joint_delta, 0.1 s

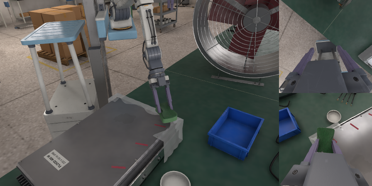R joints 74 59 99 12 -13 -7, 430 -744 189, 11 -55 -82, -98 -19 0, 43. L joints -30 14 102 0 64 30, 617 -14 480, 0 0 -100, 0 -100 0, 80. Torso joints 860. Camera 280 -1415 698, 6 85 -53, 99 -10 -5

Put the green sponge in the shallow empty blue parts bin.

R450521421453547522497
